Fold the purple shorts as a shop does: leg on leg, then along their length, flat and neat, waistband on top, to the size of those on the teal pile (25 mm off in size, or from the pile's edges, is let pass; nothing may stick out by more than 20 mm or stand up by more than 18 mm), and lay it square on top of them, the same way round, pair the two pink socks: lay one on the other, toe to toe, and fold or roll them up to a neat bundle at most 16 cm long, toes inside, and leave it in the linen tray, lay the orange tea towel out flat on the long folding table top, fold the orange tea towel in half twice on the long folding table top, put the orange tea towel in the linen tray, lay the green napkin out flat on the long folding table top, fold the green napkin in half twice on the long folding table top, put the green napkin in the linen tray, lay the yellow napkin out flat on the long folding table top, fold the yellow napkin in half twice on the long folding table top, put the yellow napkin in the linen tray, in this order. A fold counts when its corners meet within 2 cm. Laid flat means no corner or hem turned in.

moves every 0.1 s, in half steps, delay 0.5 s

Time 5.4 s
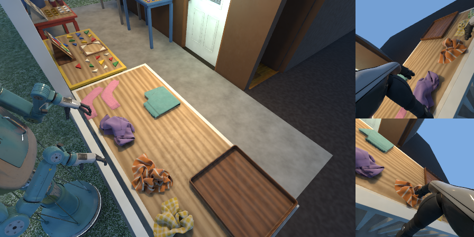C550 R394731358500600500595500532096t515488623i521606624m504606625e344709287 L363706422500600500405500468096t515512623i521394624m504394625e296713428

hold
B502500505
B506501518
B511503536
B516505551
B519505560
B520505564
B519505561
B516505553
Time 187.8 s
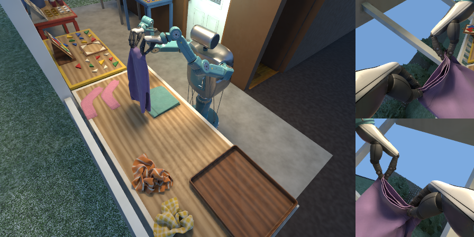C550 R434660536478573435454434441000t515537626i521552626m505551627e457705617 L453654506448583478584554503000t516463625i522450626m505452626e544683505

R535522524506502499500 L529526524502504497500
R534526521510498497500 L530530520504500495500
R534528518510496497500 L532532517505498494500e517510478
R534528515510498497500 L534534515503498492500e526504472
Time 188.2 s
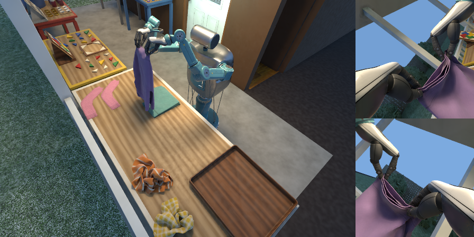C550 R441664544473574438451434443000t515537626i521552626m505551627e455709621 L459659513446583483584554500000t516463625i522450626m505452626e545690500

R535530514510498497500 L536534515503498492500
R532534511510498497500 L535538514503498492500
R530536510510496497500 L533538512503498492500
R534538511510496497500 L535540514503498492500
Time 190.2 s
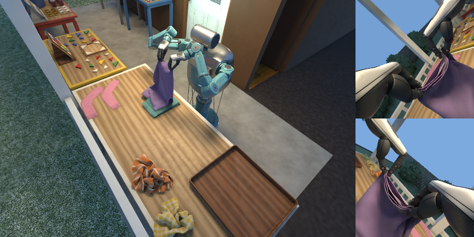C550 R477700558484592464451461422000t515536626i521552626m505551627e453707636 L496698528466594491593535511000t516463625i522450626m505452626e562704481

R526526509512496497500e503482502 L527528510504498491500
R518516506 L520522507503498492500
R508508503504498498500e502490504 L510512503
hold
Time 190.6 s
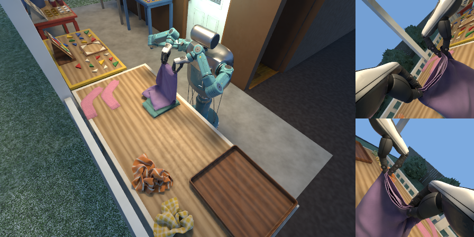C550 R483708560488595472452470417000t515536626i521552626m505551627e453704636 L503706531473596493595527515000t516463625i522450626m505452626e567700479

hold
hold
hold
hold
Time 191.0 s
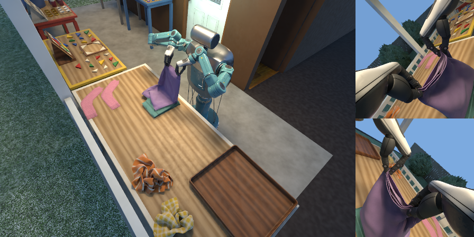C550 R488712562490597478454476414000t515536626i521552626m505551627e453702637 L509712533479598495596521518000t516463625i522450626m505452626e569699478

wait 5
R491484496496502502500 L489484494498502503500
R480468490493502502500 L478468489496502505500
R468452486489502504500 L468450483496502509500
R460444483486502505500 L460438480496504512500
R456442482485504506500 L456434479495504514500
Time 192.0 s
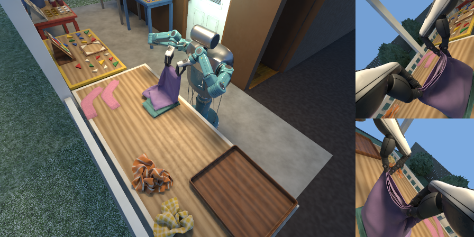C550 R488713562491597479454477414000t515536626i521552626m505551627e453701637 L509712533480598495596521518000t516463625i522450626m505452626e569699478

R453442479485504506500 L454436481495504514500
R453442479484502505500 L453438479493502512500
R452444481484502505500 L451440475493502512500
R452448481485502506500 L449442474495504514500
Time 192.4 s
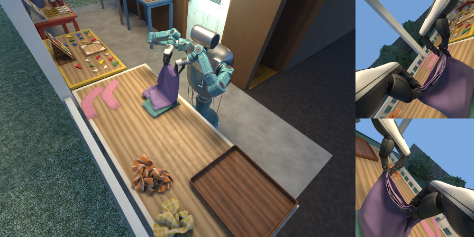C550 R484706559489596474453472416000t515536626i521552626m505551627e453700638 L504705530475597493595525516000t516463625i522450626m505452626e569697479

R451448478485504506500 L449444474495504514500e490484510
R451450478484504505500 L448446476495504514500
R450450480484504505500 L448446479495502514500
R450448480485504506500 L450446477496502512500
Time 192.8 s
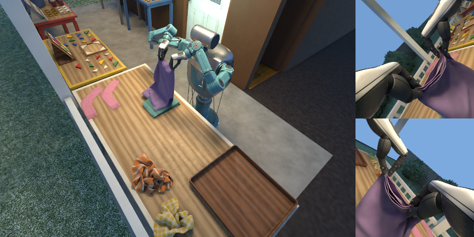C550 R474693555485592464453461421000t515536626i521552626m505551627e454699639 L494691526467594490593534513000t516463625i522450626m505452626e566693482

R451444478485504506500 L449444474496504512500
R450442477486504505500 L448440473496504512500
R447442477488504506500 L444438475496504512500
R446446479487504508500 L441442475495504514500
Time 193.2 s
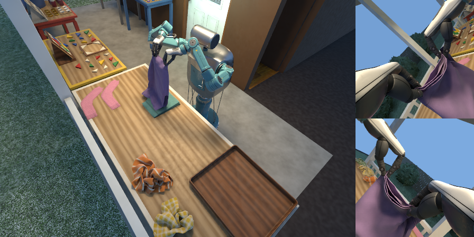C550 R463683550481587455453451427000t515536626i521552626m505551627e454698639 L483680520459590488590542509000t516463625i522450626m505452626e563690485

R446452479485504506500e504488488 L442450474496504515500
R445460476485504506500 L442458471498504513500
R444470475485504506500 L442466471496504512500
R443484472488504506500 L441482468496504512500
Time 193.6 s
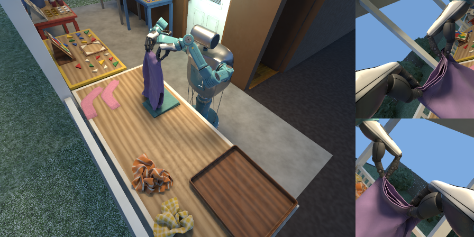C550 R452671545477582447452443433000t515537626i521552626m505551627e455696635 L471668515452587487587549505000t516463625i522450626m505452626e558685490

R442498471488504506500 L442496467496504515500
R442510467487504508500 L441510463498502516500
R441522463487504508500 L439520461499502514500
R439532461488504509500 L438530463499502514500
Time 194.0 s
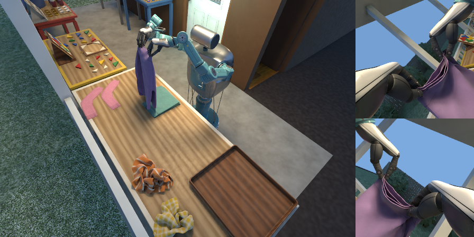C550 R441661540472576441454435440000t515537626i521552626m505551627e455694632 L459658510445582487583556502000t516463625i522450626m505452626e552682497

R441540463488504509500e496532489 L439538464499502514500
R450536470490502507500 L451536468499502512500
R466528479492502504500 L467528478498502509500
R484514491 L484514491
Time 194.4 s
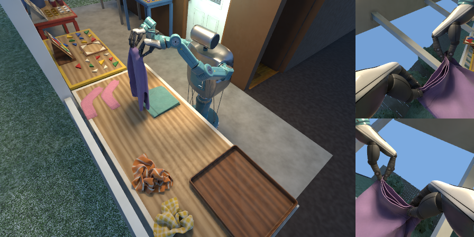C550 R428661534467569436455428447000t515537626i521552626m505551627e455699628 L446657502437576487577564499000t516463625i522450626m505452626e547685501

R497504498499500502500
hold
hold
hold
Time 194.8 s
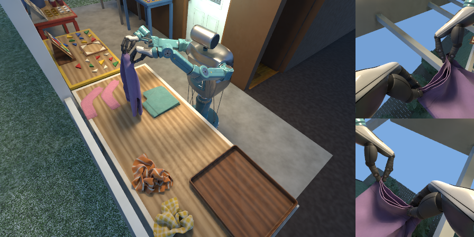C550 R416669526462563432458423453000t515537626i521552626m505551627e454704626 L434664495431571488572570497000t516463625i522450626m505452626e543690503

hold
hold
hold
hold
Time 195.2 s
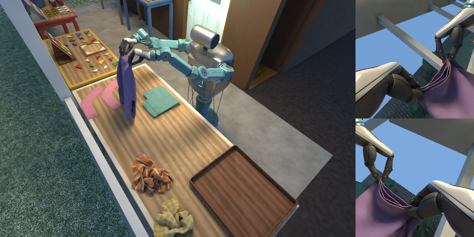C550 R415670526462562431458422454000t515537626i521552626m505551627e454705626 L433665495430570488571571496000t516463625i522450626m505452626e542690503

R500498500
hold
hold
hold
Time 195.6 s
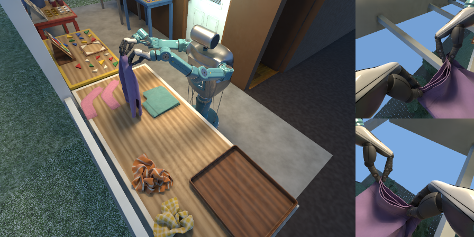C550 R415670526462562431458422454000t515537626i521552626m505551627e454705626 L433666495430570488571571496000t516463625i522450626m505452626e542690503

hold
hold
hold
R502498501
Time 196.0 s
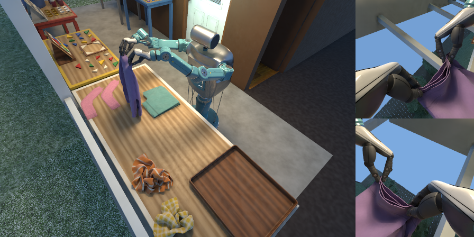C550 R415670526462562431458422454000t515537626i521552626m505551627e454705626 L433666495430570488571571496000t516463625i522450626m505452626e542690503

hold
hold
hold
hold
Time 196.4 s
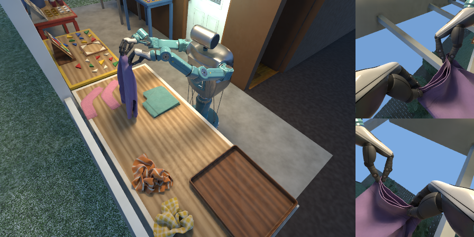C550 R415670526462562431458422454000t515537626i521552626m505551627e454705626 L433666495430570488571571496000t516463625i522450626m505452626e542690503

hold
hold
hold
R506512502 L505512504e508508483
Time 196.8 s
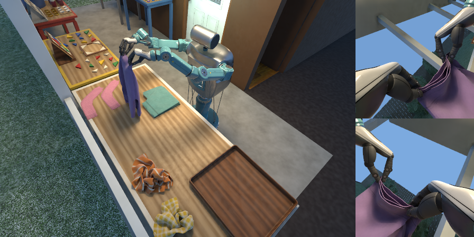C550 R415669526462562431458422454000t515537626i521552626m505551627e454705626 L433666495430570488571571496000t516463625i522450626m505452626e542690503

R511524506503500500500 L509526504501500498500
R517536508505500496500 L515538506502498497500
R523542510507500498500 L521542508502498494500
R528542513507500498500 L526542512500500493500
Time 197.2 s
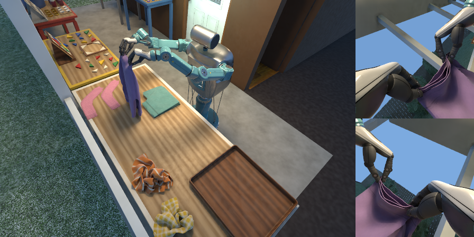C550 R415669526462562431458422454000t515537626i521552626m505551627e454705626 L433666495430570488571571496000t516463625i522450626m505452626e542690503

R532538517506498495500 L532538514500500493500
R536534519506498495500 L537532518502500491500
R539530522508498496500 L540530520502500491500
R543528523508500496500 L542526524502500491500
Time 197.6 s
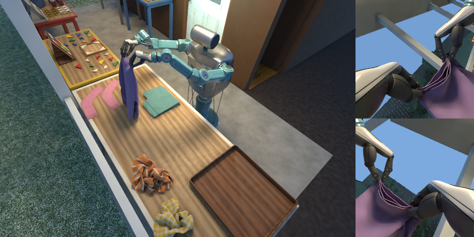C550 R418675527463564433457424452000t515537626i521552626m505551627e453709629 L435671496431571487572569498000t516463625i522450626m505452626e546696497

R546526525508500493500 L545526524502498491500
R546520525508498493500 L545522527502498491500e526502479
R544516525508498496500 L547518528500500490500
R545516527508498496500 L547514528500500490500
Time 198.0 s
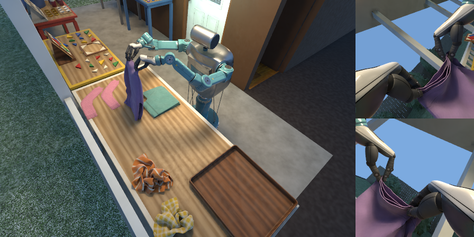C550 R425683530465568435456427448000t515537626i521552626m505551627e452713634 L442679499435575488576565498000t516463625i522450626m505452626e550701490

R544518528508498496500 L547516528502500491500
R545514527508498496500 L547514528502500491500
R546512525506500495500e498488516 L548512529502498491500
R548508526506500495500 L548508529500498493500
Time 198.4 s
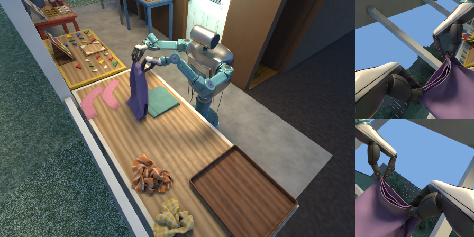C550 R434688536468572439453431444000t515537626i521552626m505551627e452714638 L451685504439579487579561500000t516463625i522450626m505452626e556703485

R545508527509498494500 L547508528502500491500e517490490
R547504528509498494500 L547504528502500491500
R550504527511498496500 L547504528502498491500
R546502525511496496500 L545506527502496491500
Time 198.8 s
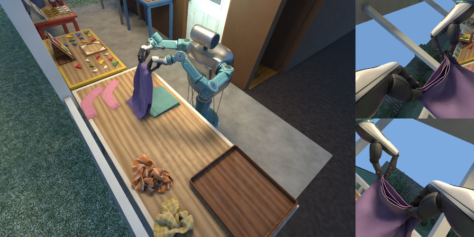C550 R444692541470576442452436440000t515537626i521552626m505551627e452713642 L462688510444582488583556500000t516463625i522450626m505452626e559703483

R545502524511496496500 L545508527503496490500
R545500527510498497500 L550506527503498490500
R545498527510498497500 L551504526503498490500
R545498524509498494500 L550502527503498490500
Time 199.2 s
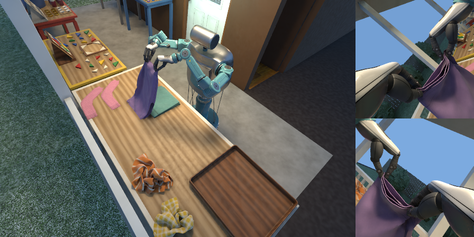C550 R454694547473580446450441437000t515537626i521552626m505551627e452711644 L472690516449585488586552502000t516463625i522450626m505452626e562702481

R543498523509498494500 L545502527502498491500
R533498520508498496500 L536500522502498494500
R524498515507498498500 L525500514502498494500
R512500507 L512500507
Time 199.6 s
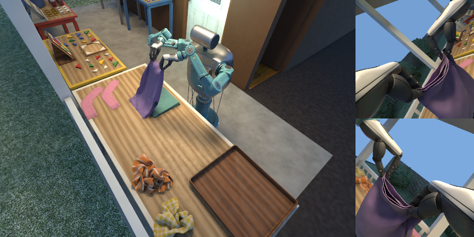C550 R463694552476584451450446432000t515537626i521552626m505551627e452707643 L482691522455588488589546504000t516463625i522450626m505452626e564699480

hold
hold
hold
hold
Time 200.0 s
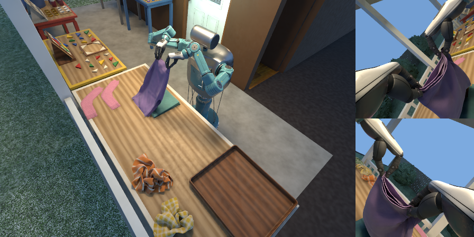C550 R471694557480587456450452428000t515537626i521552626m505551627e453704642 L491692527459591489591542507000t516463625i522450626m505452626e565697481

hold
hold
hold
hold
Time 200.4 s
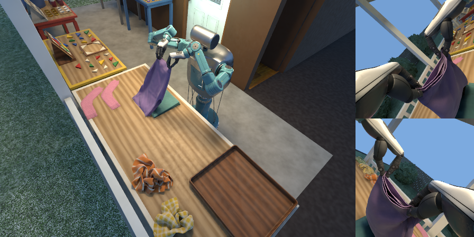C550 R472694557480588457450453427000t515537626i521552626m505551627e453703642 L492692527461591489591540507000t516463625i522450626m505452626e565697481

hold
R509498504 L510498503
R520496510500498500500 L521498508
R532496514502498501500 L532496514502498501500
R540496517502498501500 L537496518
R542496517503498500500 L541496519e514484498
R542494517503498500500 L543496520500498500500
R541494519e506472495 L543496520
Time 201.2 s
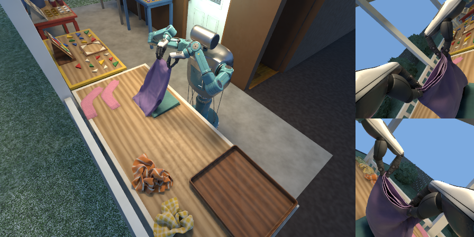C550 R473694558480588457450453427000t515537626i521552626m505551627e453703642 L493692527461591489591540507000t516463625i522450626m505452626e566696481

R540494520502498501500e507466508 L541496519503498500500
R540496520502496501500e512460514 L541498519e504492498
R538498519 L541498519e516478502
R532496514503498500500e510470503 L534498515500498500500e524470501
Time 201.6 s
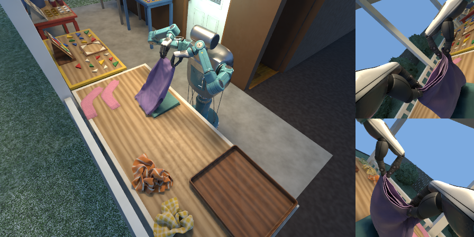C550 R481694561481588457451454426000t515537626i521552626m505551627e454699640 L500691531460591489591541508000t516463625i522450626m505452626e568694480

R524496511 L524496511e524472501
R511498506 L511500506
hold
hold
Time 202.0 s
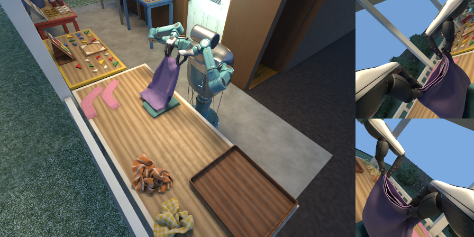C550 R490693565481588457453454425000t515537626i521552626m505551627e456692641 L509691535460591490591541510000t516463625i522450626m505452626e570691480

hold
hold
hold
hold
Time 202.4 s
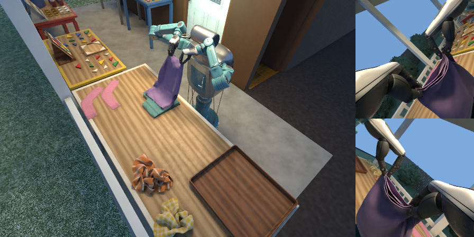C550 R494692567481589458453454424000t515537626i521552626m505551627e457689642 L513690537459591490590542511000t516463625i522450626m505452626e573687480

hold
hold
hold
hold
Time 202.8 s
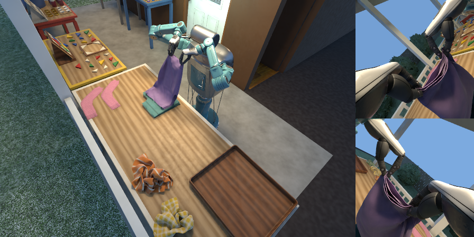C550 R494692567481589458453455424000t515537626i521552626m505551627e457689642 L513690537460591490590541511000t516463625i522450626m505452626e573687480

hold
hold
hold
hold
